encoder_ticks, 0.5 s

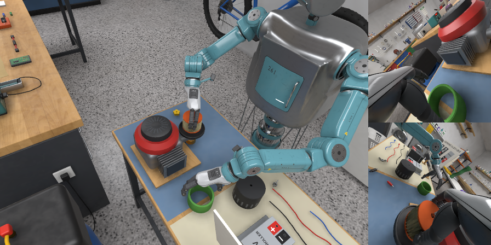R joints 51 24 -37 102 52 -79 -9, 529 -81 157, 8 4 -100, 58 81 8, 73, tips 15 2 124, 21 92 127, 4 88 125. L joints 59 23 -44 68 48 -55 -1, 664 166 89, 10 -5 -99, -89 45 -11, 96, tips 15 18 120, 21 -111 121, 4 -111 123. Torso joints 309. Base. Camera 965 438 846, -42 -55 -72, -82 57 4
2626,2317,1630,3206,2645,1146,1951,73,15,2,124,21,92,127,4,88,125,2719,2315,1547,2819,2590,1419,2040,96,15,18,120,21,-111,121,4,-111,123,309,0,0,2048

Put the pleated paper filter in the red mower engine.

2609,2318,1625,3197,2636,1168,1939,64,15,5,125,21,91,127,4,85,125,2719,2315,1546,2818,2590,1418,2040,96,15,17,120,21,-110,121,4,-112,122,309,0,0,2048
